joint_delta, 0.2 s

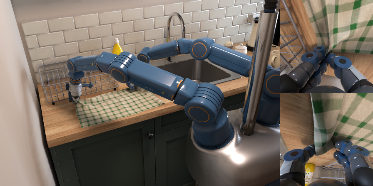R joints -35 79 -7 43 -21 44 -66, 639 202 942, 42 15 -90, -34 94 0, 37, tips 0 -31 116, 15 29 117, -15 29 117. L joints 33 57 6 40 -26 57 -26, 604 560 953, 25 17 -95, -97 5 -24, 0, tips 0 7 117, 17 -9 120, -18 -5 118. Torso joints 192. Camera -603 672 1604, 81 -33 -48, -39 -92 -5

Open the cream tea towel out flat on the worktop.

R506474497548497475500501t500500500i500500500m500501500 L500500500501500500500500t500483488i498516491m503512493
